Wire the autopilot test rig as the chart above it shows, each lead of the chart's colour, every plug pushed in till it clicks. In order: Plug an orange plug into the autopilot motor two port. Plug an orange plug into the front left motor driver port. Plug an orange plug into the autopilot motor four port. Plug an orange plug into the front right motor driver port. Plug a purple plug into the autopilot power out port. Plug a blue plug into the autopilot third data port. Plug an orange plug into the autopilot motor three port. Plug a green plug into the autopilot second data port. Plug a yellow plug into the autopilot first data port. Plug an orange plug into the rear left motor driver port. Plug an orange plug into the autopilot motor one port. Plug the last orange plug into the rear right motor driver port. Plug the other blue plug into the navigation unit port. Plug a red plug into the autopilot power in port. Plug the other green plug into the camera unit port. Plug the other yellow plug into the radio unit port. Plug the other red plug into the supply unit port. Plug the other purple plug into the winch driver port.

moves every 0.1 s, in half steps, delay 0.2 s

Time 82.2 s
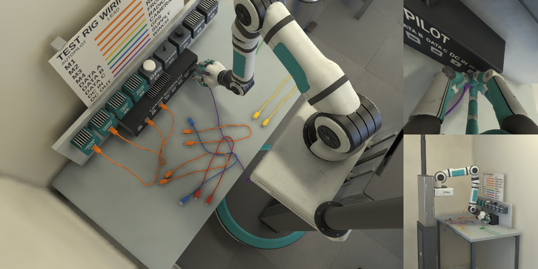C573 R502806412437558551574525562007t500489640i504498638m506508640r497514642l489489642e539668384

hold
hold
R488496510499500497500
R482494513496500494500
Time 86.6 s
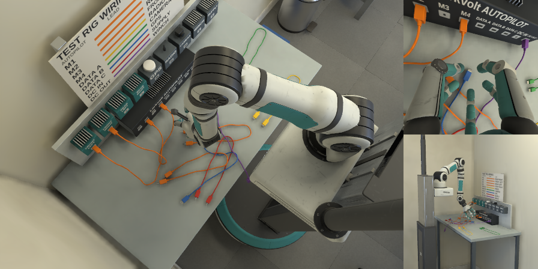C573 R495803359477585548597516518050t500467646i531490647m519527646r481526647l468490646e512648329

R494528530491492496500t500504499i494502498m497496498r504495498l505502498
R496526521492494498500t500498501i504499502m502503502r497504502l496499502
R499520511496498500500i503499501l497499501
R503514504
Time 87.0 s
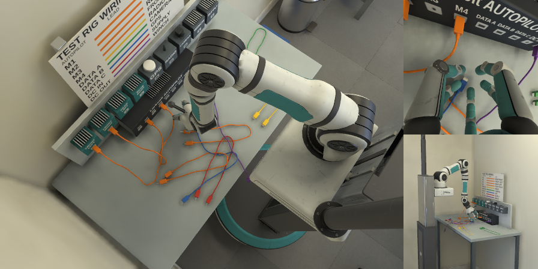C573 R493809365478589540596514522040t500471645i526492645m516523645r484522645l473491645e513652338

R503508499
R504506496
R507504495
R507502495
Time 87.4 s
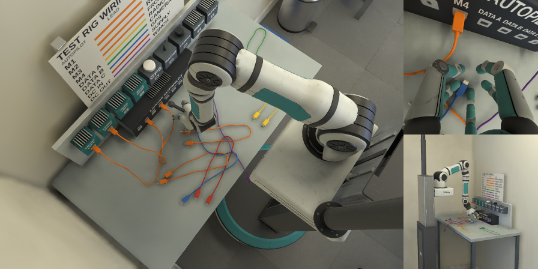C573 R493812365478589540596514522046t500469646i529491646m518525647r482525647l470490646e512655339

R507502495
R504502496
R504500497
Rr497501501l498501501
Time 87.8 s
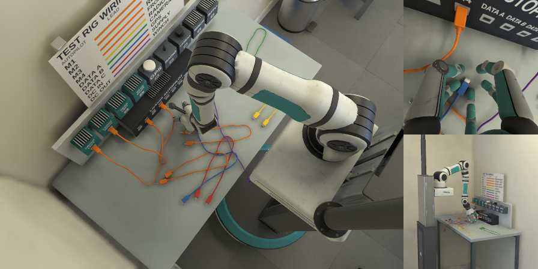C573 R494813364478589540596514522045t500469646i530491646m518525647r483525646l472490646e512655338

Rt500501500i499500500m499499500r499499501l499501501
Rt500504501i496501501m497496500r501496501l503502501
Rt500508501i493502501m495493500r504494501l506503501
Rt500510500i490503500m494491500r505492500l509504500
Rt500506500i494502500m497496500r503495500l505502500
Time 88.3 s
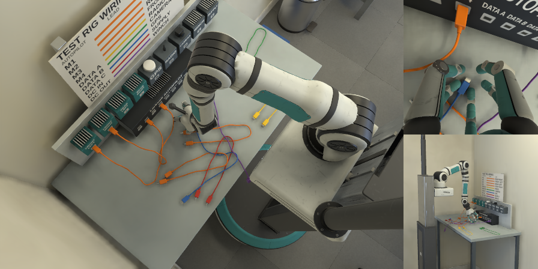C573 R494813364478589540596514522041t500471647i528491647m517524647r484523647l473491646e512655338

Rt500505500i494502500m497495500r500499500l500501500
Rt500504498i493502496m496494496r504492496l507503496
Rt500510494i485505491m491487491r509485490l516507491
Rt500513492i482506488m489485488r512481487l521508488
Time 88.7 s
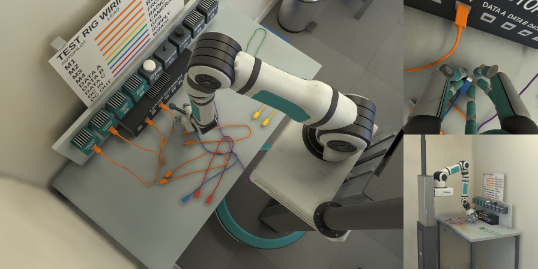C573 R494813364478589540596514522027t500479647i520493647m512517647r487520647l477491647e512655338

R504500500t500509494i488504492m492490492r508484490l516509490
R504502500t500508495i489504493m492490492r507482489l517511488
R502504501l515512489
hold
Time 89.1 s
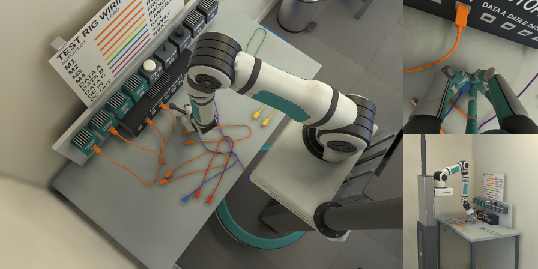C573 R494813364478589540597514522010t500488642i508497640m506508640r495515643l486490644e511656338

R502500501i492503494l514513489
R503500499
Ri493503495r505483490l514513490
hold
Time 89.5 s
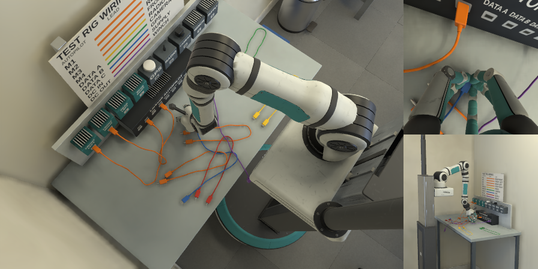C573 R494814364478589540596514522009t500488641i507497639m507508640r496515643l486490643e511656338

hold
R504496502l513513490
R504490502t500506497m493492494r504483490
R502482501t500508495i490504492m491489491r506480487l517515487
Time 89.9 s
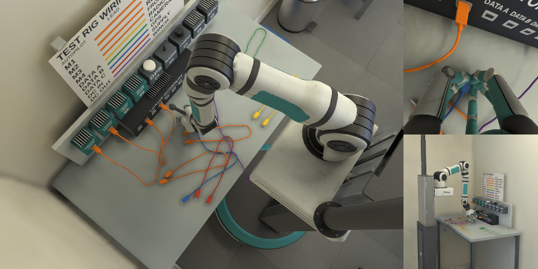C573 R494814364478589540596514522009t500488641i507497639m507508640r496515643l486490643e511656338

R503478499t500513491i484506487m488484485r510475481l522517481
R503478499m487483485r510475480l523517481
R502484501t500513491i484506487m487483484r511476480l524515480
hold
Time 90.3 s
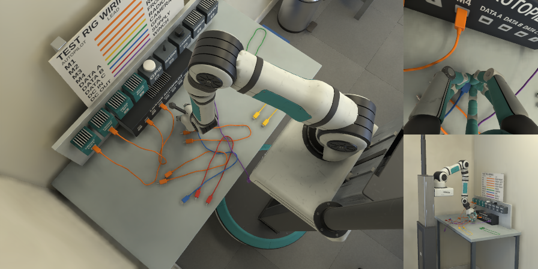C573 R494810364478589540596514522008t500490640i506498638m507508640r497514643l487490643e513652338

hold
hold
R514494507500510500500
R525490517500518500500
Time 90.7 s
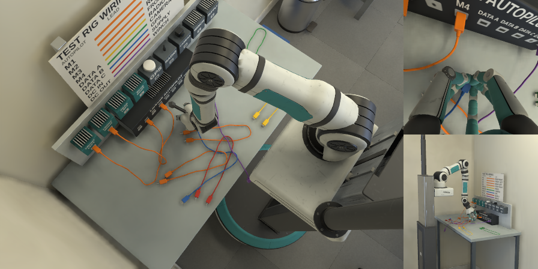C573 R494809364478589540596514522008t500490640i505498638m507508641r497514643l487490643e513652338

R528492521500524500500
R528496521500526500500
R529506519500526500500
R527514518500524500500
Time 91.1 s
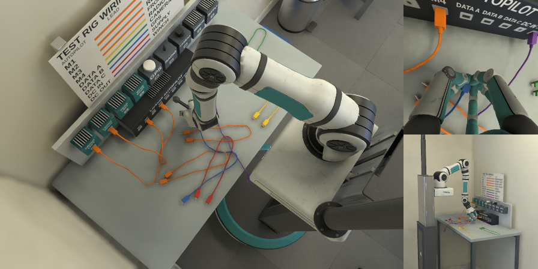C573 R499808368485589543599514506008t500490640i505498638m507508641r497514643l487490643e514651340

R518520513500516500500
R512520508500508500500t500511492i486505488r510476481l523513481
R507512504t500504497i494502495m493491491r505484488l515509488
Rt500489503i512496504m504506501r495501499l497503499
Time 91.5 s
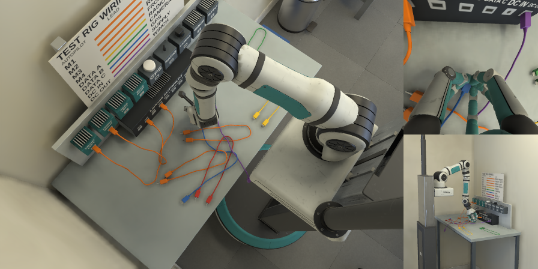C573 R503812371491589544599514493008t500490640i505498638m507508641r497514643l487490643e513655342

Rt500479506i525492509m512518506r486514504l482500504
R503498499t500478506i525492509m513519507r485516505l479500504
Rr484515504l480498504
Rm505507502r491506502l490499502
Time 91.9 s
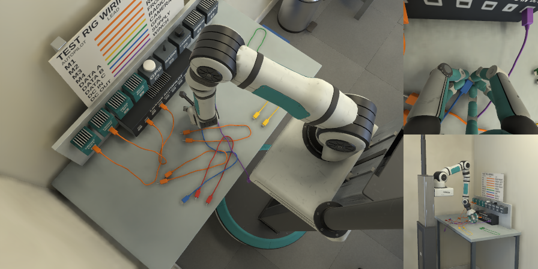C573 R504813371491589544599514493037t500472645i524492645m515520645r487523645l475490645e513655342

Rr494502501
Ri502500500
Rr495500501l495500501
R503500499
hold
R503500499r495501502l495501502
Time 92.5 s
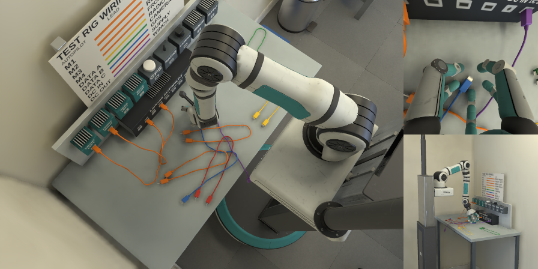C573 R503812371491589544599514493051t500466647i532490647m520527647r481527646l468489646e513655342

R503498499
R503496499
Rl496500501
R504496500
R504486502
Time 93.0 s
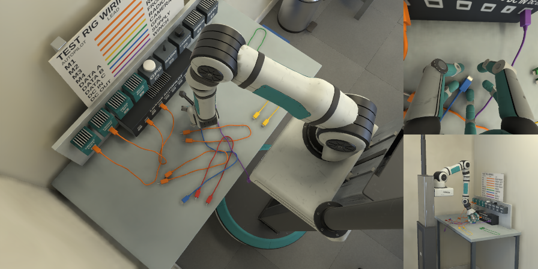C573 R503812371491589544599514493052t500466647i533490647m520527647r478527647l467490647e513654342

R502478501r500501500l499500500
R503476499r503500499l503500499
R504478497502500501500
R502480496506500501500
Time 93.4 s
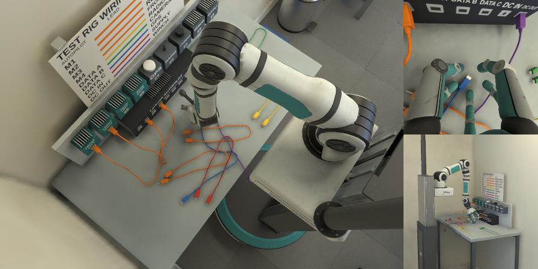C573 R504808371491589544599514493053t500466647i533490647m520527647r477528647l465490647e515651342

R503482490511500501500
R503482486516500504500
R503482481520500505500
R503484477524500505500
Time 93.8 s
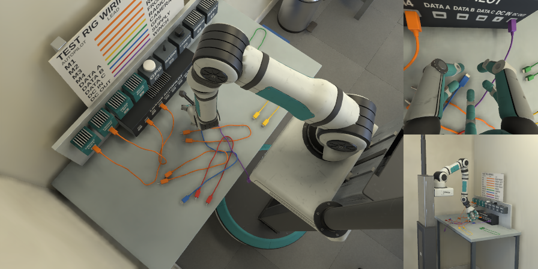C573 R503804369489585551599516494052t500466647i533490647m520527647r479528647l467490647e514649336

R504488475529500505500
R503490472532500507500
R503490472532500507500
R504492482520500505500
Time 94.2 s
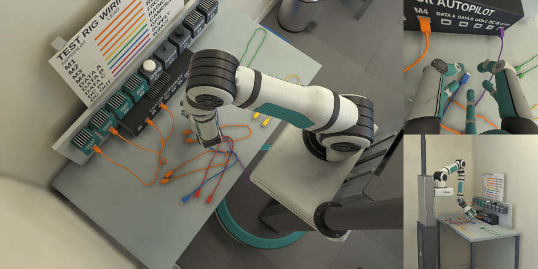C573 R503801364486572567598521498052t500466647i533490647m520527647r479528647l467490647e509654322

hold
hold
hold
R503508508500504500500
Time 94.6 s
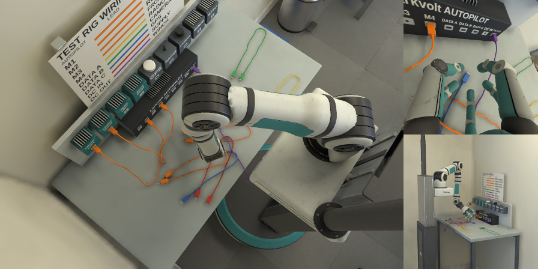C573 R504800362484566573597523500052t500466647i533490647m520527647r479528647l467490647e507657316

R504516515500506500500
R504524522500508500500
R505530525500508500500
R505530521500508500500
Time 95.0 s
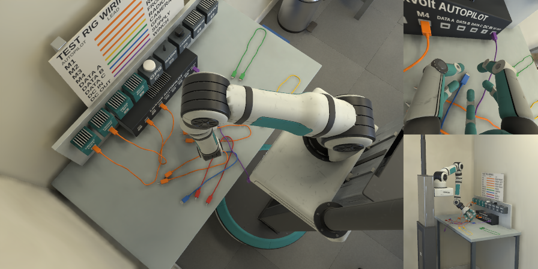C573 R504803365487566574597523496052t500466647i533490647m520527647r479528647l467490647e507660319

R504528513
R504522506500502500500
R504514502t500502500i498501500m499498500r502498500l502500500
R503508499t500505500i494502500m497496500r504495500l505501500
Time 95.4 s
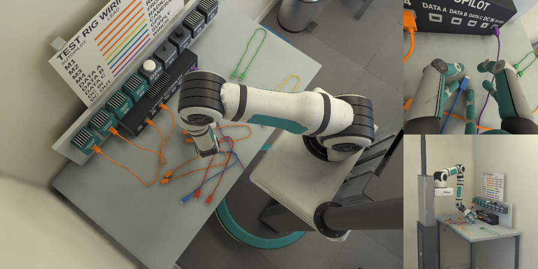C573 R504810368491566575597523492052t500466647i533490647m520527647r479528647l467490647e505667322

R503506499t500509500i491503500m495493500r504493500l507503500
R502506501t500511500i489503500m493491500r505492500l508504501
R502506501t500511500i494502500m493491500r505491500l510504501
R504504502t500505500i494502499m496495499r502496500l504502500
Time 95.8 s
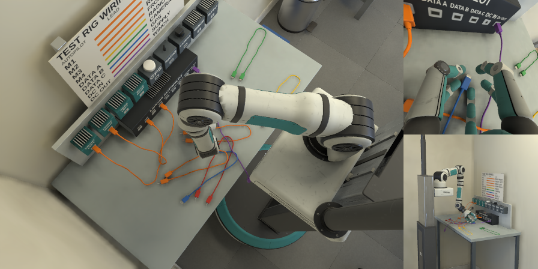C573 R504811368490566575597523492037t500474647i525492647m516522647r485522647l475491646e505669322

R504504502t500501499i497501499m499498499r500499499l501502499
Rt500503497i492502496m497495496r502494496l505504496
Rt500507496i488504494m493491494r505490494l510506494
R503502499t500512493i482506489m489485489r509484490l517508489
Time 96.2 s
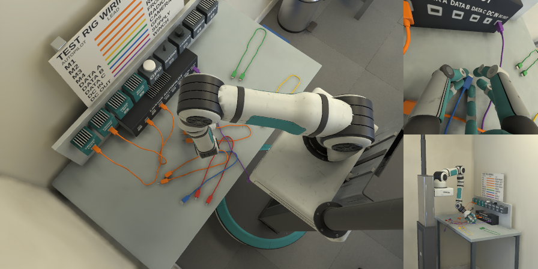C573 R504812368490566575597523492025t500479646i519494646m512516646r489519646l481491646e505669322

Rt500516490i478507484m486481484r513477483l524511483
R502498501t500513492m490485487l521512484
R502494501t500505498i492503495m495492494r504486492l512511492
R502488501t500507496i489504493m493489492r506484489l515513489
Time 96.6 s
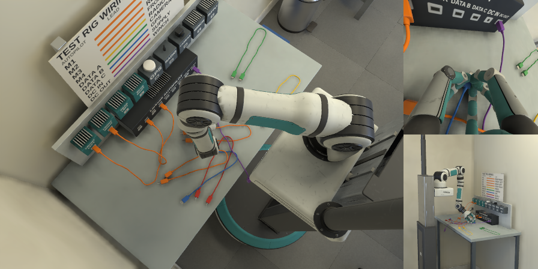C573 R504813368491566575597523492007t500489640i507497639m505508640r496514642l488489642e505670322

R503480499t500506496i490504493
R504472497m493490492r506484490l514513489
R501464494500496500500t500509494i487505490m491487489r507482487l517514486
R498450481500488500500t500512492i483506487m489484486r510478483l521516483
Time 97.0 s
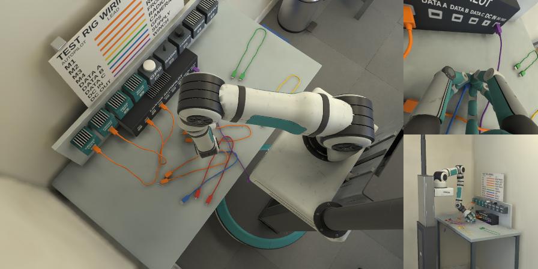C573 R504809368490566575597523492008t500489641i508497640m505508640r496514642l488489642e505666322

R497438465499482502500i482506486m488483485r510477482l522516482
R499430444499472502500
R497422429499462502500r510478482
R492414427496456503500
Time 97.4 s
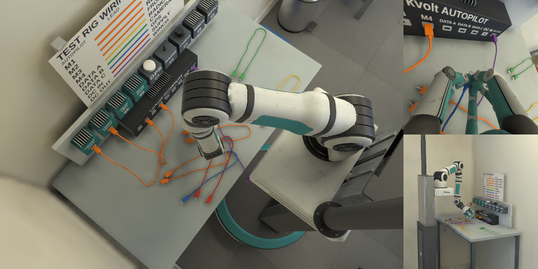C573 R503796360479566572597524506007t500490640i507498639m505508640r496514642l488489642e509653315

R488412440496452503500
R474428494496456503500
R460450554496462503500
R466490595501470503500
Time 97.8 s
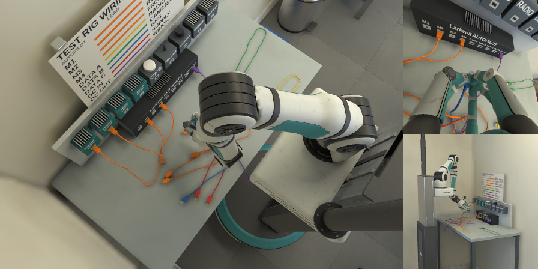C573 R499778348455567559589526538007t500490640i507498639m505508640r496514642l488489642e518635312

R480526611507478504500
R495556607509482504500
R510574597509486504500
R520584584509490504500
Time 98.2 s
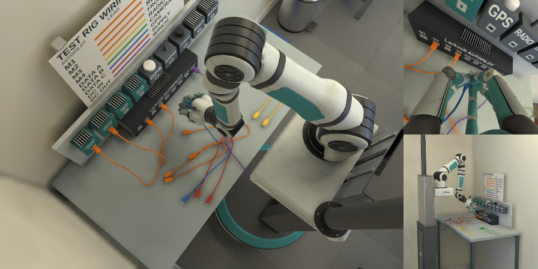C573 R493782370444564552580525555007t500490640i507498639m505508640r496514642l488489642e519641341

R524584572506492505500
R516574562504494504500
R504558554504496504500
R493536541
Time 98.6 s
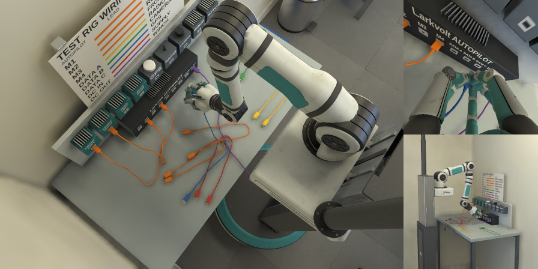C573 R496800386439560551575525561007t500490640i507498639m505508640r496514642l488489642e521662363

R486516529
R490504515
hold
R502498501
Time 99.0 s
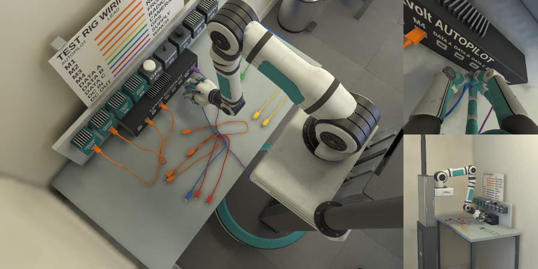C573 R493805393437558552574525562007t500490640i507498639m505508640r496514642l488489642e523668368

hold
hold
hold
hold
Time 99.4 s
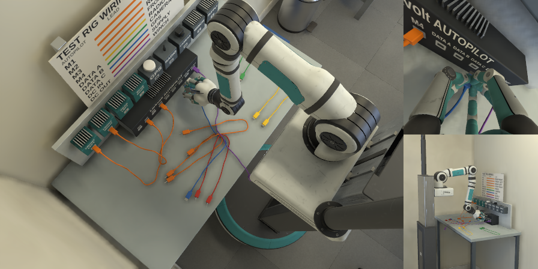C573 R493805393438559552574525562007t500490640i507498639m505508640r496514642l488489642e523668368

R496498503504496500500
R490498506508494502500
R492498507506496501500
R495498506
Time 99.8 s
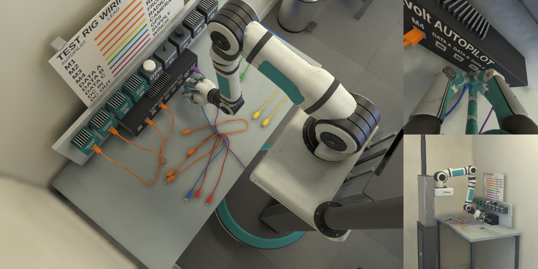C573 R492805394436557552573523564007t500490640i507498639m505508640r496514642l488489642e523669368

R495498506
R495498506
R491498509
R491498509
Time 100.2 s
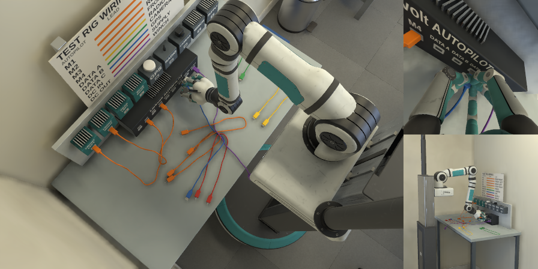C573 R490805395436556552573522565007t500490640i507498639m505508640r496514642l488489642e523669368

R492498507t500511492
hold
R495498506
hold
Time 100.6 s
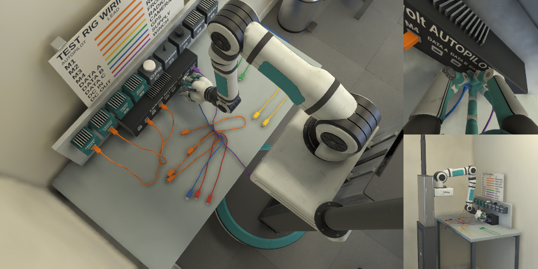C573 R489805396436557552573522565006t500490640i506498639m505508640r496514642l488489642e523668368

hold
R488496510498500499500
R484496514496500496500
R480494517496500496500
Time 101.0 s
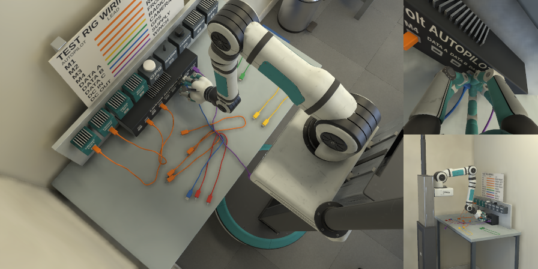C573 R489805396437558551573522565006t500490640i506498639m505508640r496514642l488488642e523668368

R479494519497500496500
hold
hold
hold
